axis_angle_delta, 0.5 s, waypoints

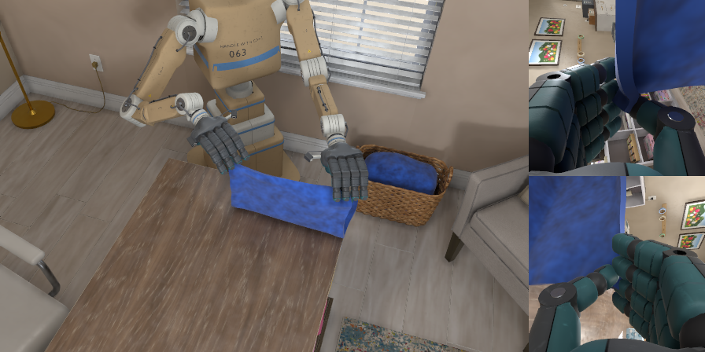R 679 -329 997, 95 16 -26, 28 -15 95, 0, tips 0 -11 178, 43 5 183, 14 5 183, -14 5 183, -43 5 183. L 946 -59 972, 92 -33 -20, -21 1 -98, 0, tips 0 13 180, 43 -5 183, 14 -5 183, -14 -5 183, -43 -5 183. Camera 1728 -751 2145, -61 31 -73, 45 89 0

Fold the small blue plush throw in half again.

right position: -3.0 3.1 -3.2; rotation: -0.49 0.21 0.85 2.8; gripper: 0.0; thumb: 0.0 2.1 -1.0; index: 0.0 -0.9 -0.4; middle: 0.0 -1.0 -0.4; ring: 0.0 -1.0 -0.4; little: 0.0 -0.9 -0.4
left position: -2.5 2.6 -3.0; rotation: 0.10 0.45 -0.89 3.9; thumb: 0.0 -2.3 -1.2; index: 0.0 1.0 -0.5; middle: 0.0 1.0 -0.5; ring: 0.0 1.0 -0.5; little: 0.0 1.0 -0.5
